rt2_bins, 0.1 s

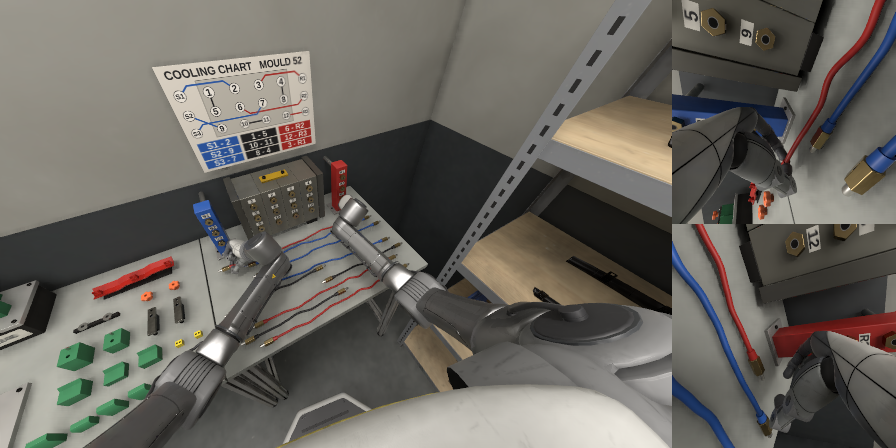R 778 -330 36, 25 -59 -76, 94 33 6, 14, tips 16 29 122, 18 73 123, 7 47 80, -11 44 71. L 663 186 31, -9 64 -77, -98 -20 -5, 0, tips 18 -39 122, 19 -61 124, 7 -48 68, -12 -47 60. Base. Camera 133 -26 710, 65 -22 -73, -32 -95 0

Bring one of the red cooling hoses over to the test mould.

0 128 128 128 128 128 128 220 128 128 128 128 128 128 128 128 128 128 128 128 128 129 128 128 128 128 255 128 128 128 128 128 128 128 128 128 128 128 128 128 128 128
